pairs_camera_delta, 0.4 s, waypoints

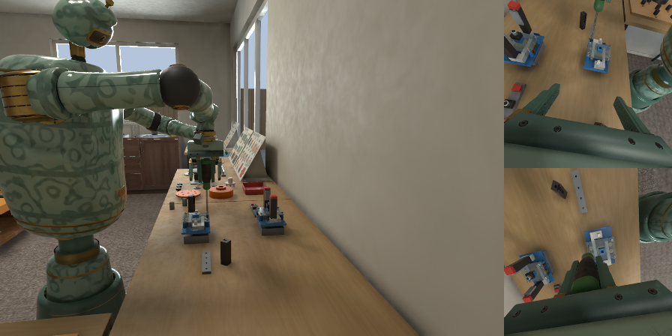R -146 34 983, 1 99 17, -99 3 -15, 29. L -186 36 1218, 7 83 -55, -99 1 -11, 100. Base. Camera 1216, 1 -98 -20

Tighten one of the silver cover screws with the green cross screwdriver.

R: position x=+0 y=+1 z=+0 rotation rx=-0.5 ry=+51.0 rz=+10.2 grip=-29 | L: position x=+0 y=+0 z=+0 | base forward=+0 left=+0 turn_left=+0.0
